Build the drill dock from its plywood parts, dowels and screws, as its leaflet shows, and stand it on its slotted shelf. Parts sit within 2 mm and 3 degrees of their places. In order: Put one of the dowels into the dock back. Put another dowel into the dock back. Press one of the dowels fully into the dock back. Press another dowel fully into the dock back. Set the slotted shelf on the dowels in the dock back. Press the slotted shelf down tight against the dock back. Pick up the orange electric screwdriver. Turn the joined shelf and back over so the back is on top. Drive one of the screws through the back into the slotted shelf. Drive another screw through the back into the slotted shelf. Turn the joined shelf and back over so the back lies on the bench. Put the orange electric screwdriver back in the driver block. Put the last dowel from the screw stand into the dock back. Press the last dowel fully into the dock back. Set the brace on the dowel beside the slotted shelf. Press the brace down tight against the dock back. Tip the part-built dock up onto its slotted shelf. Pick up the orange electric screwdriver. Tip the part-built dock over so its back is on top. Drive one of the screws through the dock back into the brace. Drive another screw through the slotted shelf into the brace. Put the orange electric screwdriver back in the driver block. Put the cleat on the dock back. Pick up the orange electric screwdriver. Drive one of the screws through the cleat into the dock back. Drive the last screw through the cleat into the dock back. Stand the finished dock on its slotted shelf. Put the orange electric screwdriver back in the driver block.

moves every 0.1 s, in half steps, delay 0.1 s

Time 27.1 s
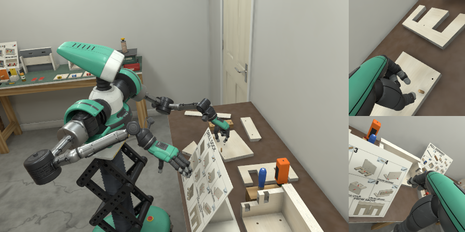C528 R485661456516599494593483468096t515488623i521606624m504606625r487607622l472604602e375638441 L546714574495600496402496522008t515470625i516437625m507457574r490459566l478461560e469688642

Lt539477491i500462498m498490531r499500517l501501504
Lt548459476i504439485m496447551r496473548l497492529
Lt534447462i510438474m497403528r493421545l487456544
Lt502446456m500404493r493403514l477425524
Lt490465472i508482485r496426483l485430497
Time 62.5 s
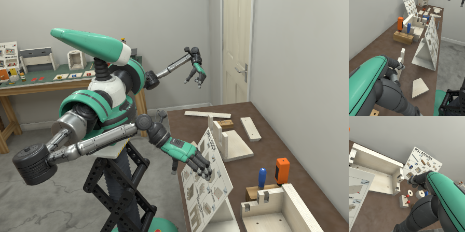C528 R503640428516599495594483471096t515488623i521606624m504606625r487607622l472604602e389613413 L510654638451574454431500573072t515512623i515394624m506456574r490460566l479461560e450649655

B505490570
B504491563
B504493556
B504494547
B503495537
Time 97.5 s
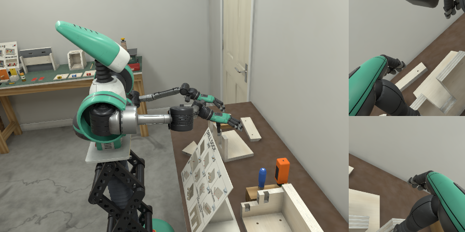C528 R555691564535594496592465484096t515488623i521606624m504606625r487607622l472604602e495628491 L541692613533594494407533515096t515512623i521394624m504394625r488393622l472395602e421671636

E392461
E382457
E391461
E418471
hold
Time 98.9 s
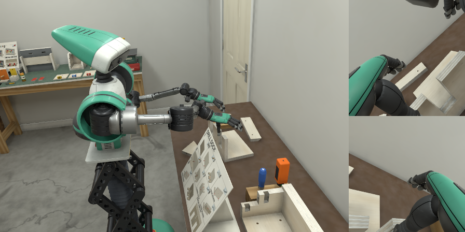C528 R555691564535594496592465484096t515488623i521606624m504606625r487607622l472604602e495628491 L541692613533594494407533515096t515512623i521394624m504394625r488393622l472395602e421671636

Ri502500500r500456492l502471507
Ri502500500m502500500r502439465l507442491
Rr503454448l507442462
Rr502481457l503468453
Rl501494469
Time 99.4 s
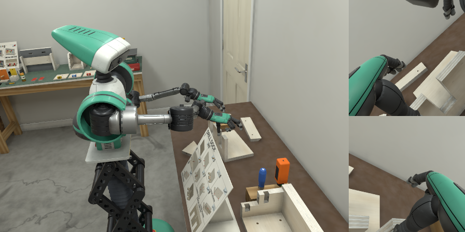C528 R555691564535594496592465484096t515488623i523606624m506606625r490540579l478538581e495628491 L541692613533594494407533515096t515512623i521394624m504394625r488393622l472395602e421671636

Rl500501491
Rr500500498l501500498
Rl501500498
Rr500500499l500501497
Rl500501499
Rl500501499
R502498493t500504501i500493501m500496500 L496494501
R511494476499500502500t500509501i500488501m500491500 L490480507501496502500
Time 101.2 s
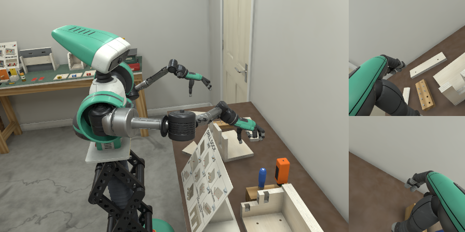C528 R574681525519598498598481493076t515501625i524592626m506593625r490540566l478539559e495617458 L522660627521598502403521488096t515512623i521394624m504394625r488393622l472395602e419661645

R548474404500492513500 L485470511499494504500
R548472404500494513500 L494486506501496502500
R546474404499494511500
R546474404499494511500
R545478407500494513500
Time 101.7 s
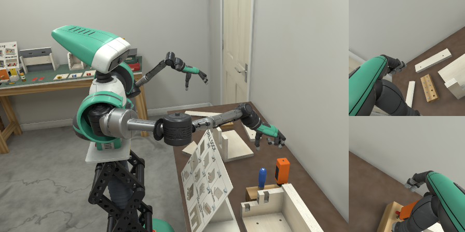C528 R587673499508600499600492501076t515502625i524592626m506593625r490540566l478539559e491614448 L519653629517598503403518482096t515512623i521394624m504394625r488393622l472395602e421657648

R541492416499494511500
R532510434499494509500
R516524464
R505528490
R499518498 L498498501
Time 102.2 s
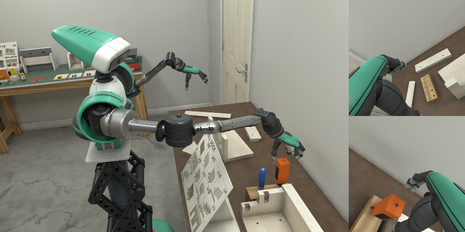C528 R596673480499600500600501506076t515502625i524592626m506593625r490540566l478539559e492617451 L519653629517598504403518482096t515512623i521394624m504394625r488393622l472395602e421657648

hold
hold
hold
hold
hold
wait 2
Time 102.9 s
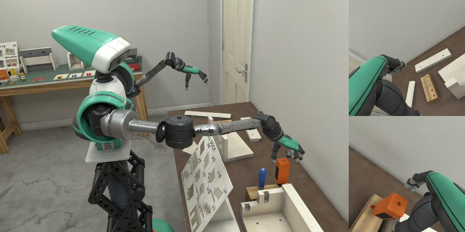C528 R596676480499600499600501506076t515502625i524592626m506593625r490540566l478539559e492618451 L519653629517598504403518482096t515512623i521394624m504394625r488393622l472395602e421657648

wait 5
R499518502502498499500
R497536505
R495544504501498498500
R497544503503498497500
R499544502
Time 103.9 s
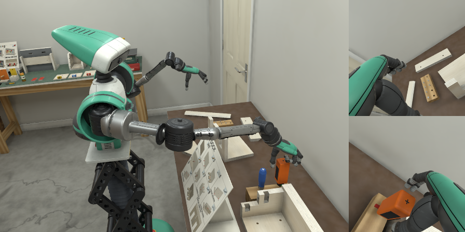C528 R596683481500600500600499507076t515502625i524592626m506593625r490540566l478539559e492621451 L519653629517598503403518482096t515512623i521394624m504394625r488393622l472395602e421657648

R499540502
R499534502
R500528500
R500516500
hold
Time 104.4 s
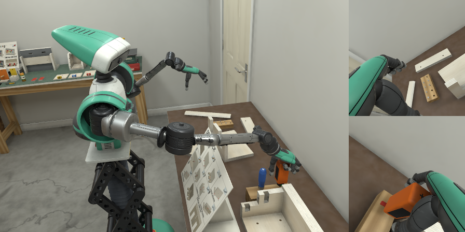C528 R596693481501600501600499507076t515502625i524592626m506593625r490540566l478539559e492626453 L519653629517598503403518482096t515512623i521394624m504394625r488393622l472395602e421657648

Rr500500501
R500500500
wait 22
R499500498
R501502496
hold
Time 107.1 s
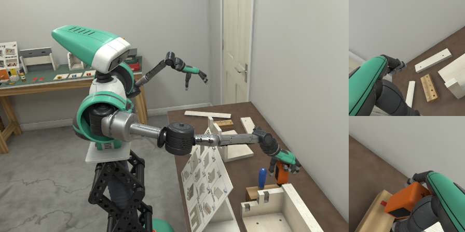C528 R596693481501600501600499507076t515502625i524592626m506593625r490540566l478539559e492626453 L519653629517598504403518482096t515512623i521394624m504394625r488393622l472395602e421657648

R500500500
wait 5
R499498498
hold
hold
hold
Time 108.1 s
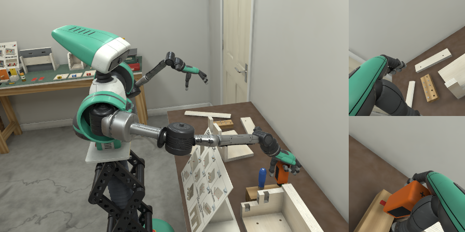C528 R596693480501600501600499507076t515502625i524592626m506593625r490540566l478539559e492626453 L519653629517598504403518482096t515512623i521394624m504394625r488393622l472395602e421657648

Rt500504500i500496500m500495500
hold
Ri500496500m500495500
Rt500504500i500496500m500495500
Ri500496500m500495500
Rt500504500i500496500m500495500
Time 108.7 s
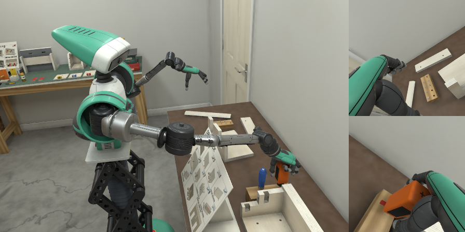C528 R596693480501600501600499507064t515507625i524586626m506585625r490540566l478539559e492626453 L519653629517598504403518482096t515512623i521394624m504394625r488393622l472395602e421657648

Rt500504500i500495500m500495500
Ri500495500m500495500
Rt500504500i500495500m500495500
Rt500504500i500495500m500495500
Rt500504500i500495500m500495500
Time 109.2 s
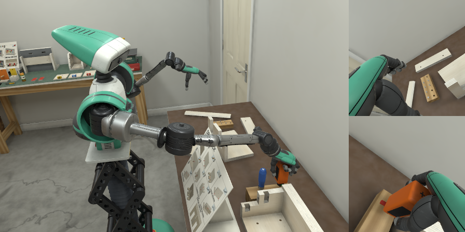C528 R596693481501600501600499507051t515512625i523579626m506577625r490540566l478539559e492626453 L519653629517598504403518482096t515512623i521394624m504394625r488393622l472395602e421657648

Rt500504500i500495500m500495500
Rt500504500i500495500m500495500
Rt500505500i500494500m500495500
Rt500505500i500494500m500498500
Rt500501500i500499500
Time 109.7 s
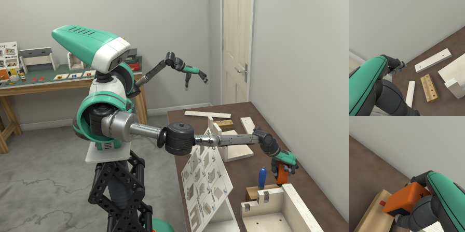C528 R596693481501600501600499507039t515517625i524571626m506571626r490540566l478539559e492626453 L519653629517598504403518482096t515512623i521394624m504394625r488393622l472395602e421657648

Rt500513498i499494499m500494498r500500498l501500499
Rt502527493i499488496m500487495r500500497l501500497
Rt503537488i498482494m500482493r500500497
Rr500500497l501500497
Rt503536488i498481495m499481493r500500497
Rr500500497l500500498
Rr500500497l500500498
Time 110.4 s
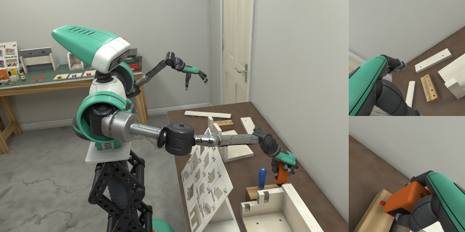C528 R596693480501600501600499507036t515519624i524570625m507570625r490540562l479539556e492626453 L519653629517598504403518482096t515512623i521394624m504394625r488393622l472395602e421657648

hold
Rr500501497l500501498
hold
E509502
Rr500501499l500501499 E534510
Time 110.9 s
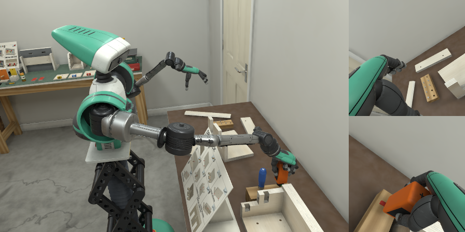C528 R596693480501600501600499507036t515519625i524570626m506570625r490541558l479540552e492626453 L519653629517598504403518482096t515512623i521394624m504394625r488393622l472395602e421657648

E568520
E599530
Rr499501499l500501499 E617535
E616534
E596528
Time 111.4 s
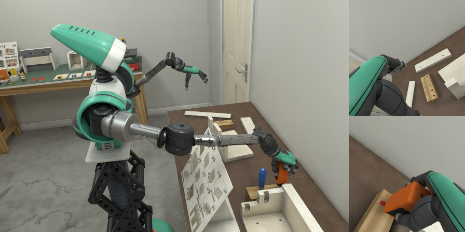C528 R596693480501600501600499507036t515519625i524570626m506570625r490542557l478542551e492626453 L519653629517598504403518482096t515512623i521394624m504394625r488393622l472395602e421657648

E561518
hold
hold
hold
hold
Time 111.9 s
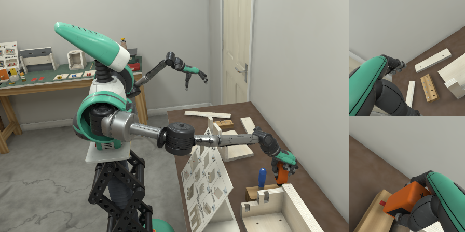C528 R596693480501600501600499507036t515519625i524570626m506570625r490542556l478542551e492626453 L519653629517598504403518482096t515512623i521394624m504394625r488393622l472395602e421657648

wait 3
Lm500501500
Li499500500m500512501r500506501l500501501
Li497500500m500543488r500535497l501518507
Li495500499m501558464r501562473l505549500
Lm502542455r502554452l507562474
Lm502518467r501527451l505542452
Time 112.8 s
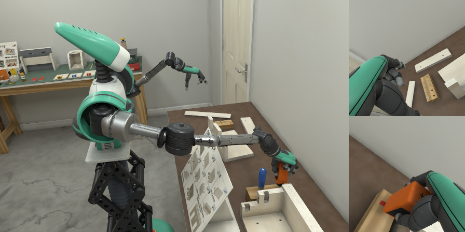C528 R596693480501600501600499507036t515519625i524570626m506570625r490542556l478542551e492626453 L519653629517598504403518482076t515512623i517395624m505448601r489446607l476434607e421657648

Lr500506474l501514460
Lm500502493r501501493l500500482
Rt504536488r500501499 Lr501500498l501500497
Lm500500497r501500498l501500498
hold
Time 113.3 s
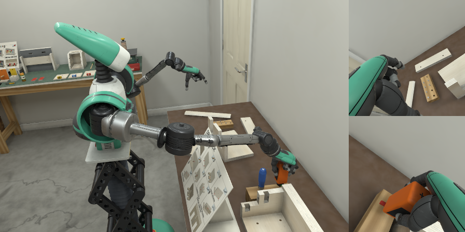C528 R596693480501600501600499507036t516519625i524570626m506570625r490543556l478542551e492626453 L519653629517598504403518482072t516512623i516394623m506457575r490460568l479462561e421657648

Lr500500498
hold
Lr500499499
R500486500 L501504494503504499500
R500466500 L501510487505512498500
R500444500 L503516477511520496500
R500424500 L503522469513526495500
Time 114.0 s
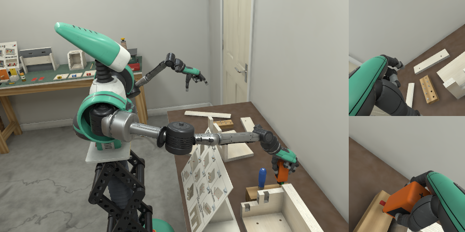C528 R596689480501600501600499507036t516519625i524570626m506570625r490543556l478542551e492625452 L519655628519598505402519489072t516512623i516394623m506456575r490460566l479461560e420658648

R497408497 L503528464516530494500
R495396496 L503530462518532493500
R485394489 L503530462518534493500
R473396482500500500500 L503530462518534493500
R461398474499500497500 L504530460518534493500
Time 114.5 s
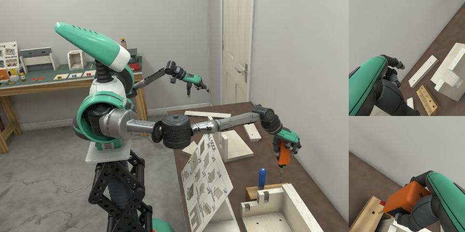C528 R594664479501600501600499507036t516519625i524570626m506570625r490543556l478542551e490615446 L521662618527595515405524521072t516512623i516394623m506456575r490460566l479461560e416659647

R452402470 L504530460518532493500
R440412467501500498500 L503528462517532492500
R427422466 L505528463517534492500
R415434465 L505530463517534492500
R408446466501498498500 L503530462518534493500
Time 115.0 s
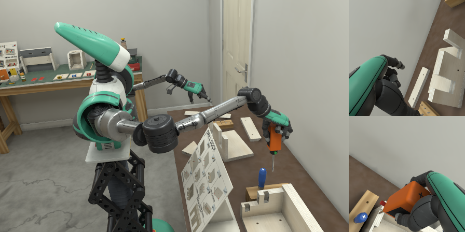C528 R578641470504600501600496507036t516519625i524570626m506570625r490543556l478542551e479605430 L523670608539590521418523553072t516512623i516394623m506456575r490460566l479461560e414658648

R403458467 L503530462518534493500
R399462467 L504530465517532492500
R399464467500500500500 L504530465517532492500
R399466467 L504530465518534495500
R398468469500500500500 L505530463518534495500
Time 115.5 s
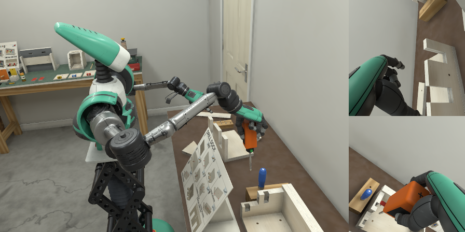C528 R552630461507600500599493508036t516519625i524570626m506570625r490543556l478542551e459607413 L525679597551583522441516579072t516512623i516394623m506456575r490460566l479461560e416656649

R397472471 L505532463518534493500
R400486478502498501500 L504532465517532492500
R408504491503498499500 L506532466516532494500
R430518500 L515536471516530494500
R457524508500500500500 L526546481513524495500
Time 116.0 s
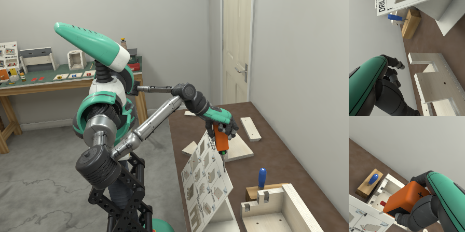C528 R526628455509600501599491509036t516519625i524570626m506570625r490543556l478542551e436613405 L527687588562576518468504595072t516512623i516394623m506456575r490460566l479461560e421656648

R481518509 L532546492508516497500
R495508507 L530538500
L520522504
L506508502
hold
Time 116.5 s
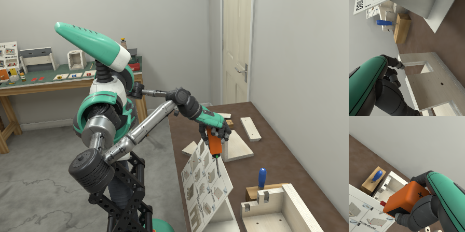C528 R522631456509600500599491509036t516519625i524570626m506570625r490543556l478542551e431616404 L535696586565574516478499597072t516512623i516394623m506456575r490460566l479461560e427660645

hold
hold
hold
L502500501
hold
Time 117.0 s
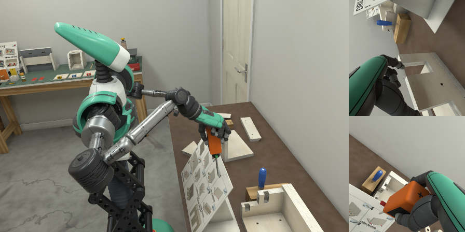C528 R522631456509600501599491509036t516519625i524570626m506570625r490543556l478542551e431616404 L534696586565574515478499597072t516512623i516394623m506456575r490460566l479461560e427660644

hold
hold
Rt502536488m499482494
hold
hold
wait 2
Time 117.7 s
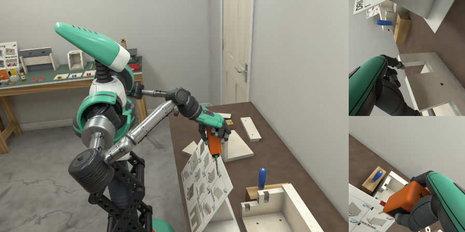C528 R522631456509600501599491509036t516519625i524570626m506570626r490543556l478542551e431616404 L534696586565574515478499597072t516512623i516394623m506456575r490460566l479461560e427660644

L509514504
L521528507
L525528507498500499500
L522524505
L518520504
